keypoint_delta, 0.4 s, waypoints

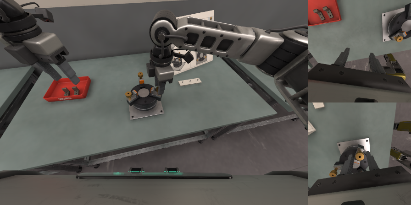R 20 310 291, -1 100 2, 28 2 -96, 38. L -277 219 247, 0 100 0, 97 0 -24, 60. Base. Head 0 55. Camera 1308, 0 82 57, 100 0 0

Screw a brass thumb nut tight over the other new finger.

R500500499503500489496500513 B500500500
